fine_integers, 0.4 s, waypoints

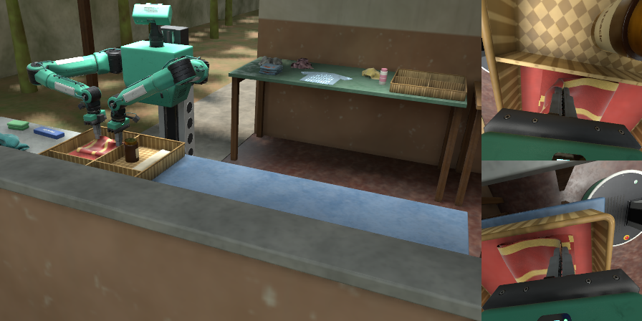R 444 -113 49, 0 8 -100, -100 1 0, 3. L 468 27 44, 0 -7 -100, 100 -1 0, 2. Base. Camera 2147 1338 903, -84 -34 -41, -39 92 2
44417,-11301,4942,-21731,21879,781,317,46814,2705,4446,21944,21720,-778,239,0,0,0

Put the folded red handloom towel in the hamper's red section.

44542,-11298,4635,-21703,22029,697,280,46891,2746,4091,21963,21731,-808,313,0,-43,0
